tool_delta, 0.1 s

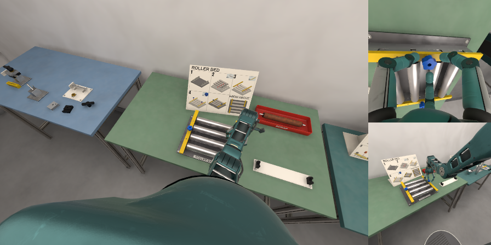R 287 773 402, -15 98 -15, -66 -21 -72, 48, tips 0 -32 152, 28 16 152, -28 16 152. Base. Camera 861, 0 83 56, 100 0 0

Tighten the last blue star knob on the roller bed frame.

R500500501501500502481t500512500i490494500m509495500 B500500500
